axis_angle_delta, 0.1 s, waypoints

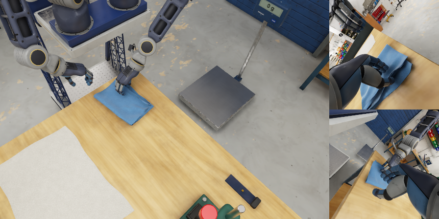R 479 -290 1026, 0 0 -100, 26 97 0, 36, tips 13 15 104, 18 64 105, 3 64 105, -11 64 102. L 540 -140 921, 0 -7 -100, 0 100 -7, 25, tips 13 -21 105, 18 -58 105, 4 -58 105, -11 -58 102. Camera 1094 -492 1757, -36 41 -84, 68 73 6

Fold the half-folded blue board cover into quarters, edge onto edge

right position: 0.0 0.0 0.0; thumb: 0.0 0.0 0.0; index: 0.0 0.0 0.0; middle: 0.0 -0.1 0.0; ring: 0.0 0.0 0.0
left position: 0.9 0.0 -0.1; rotation: 0.87 -0.49 -0.02 0.1; gripper: 2.5; thumb: 0.0 0.0 0.0; index: 0.0 0.0 0.0; middle: 0.0 -0.1 0.0; ring: 0.0 -0.1 0.0
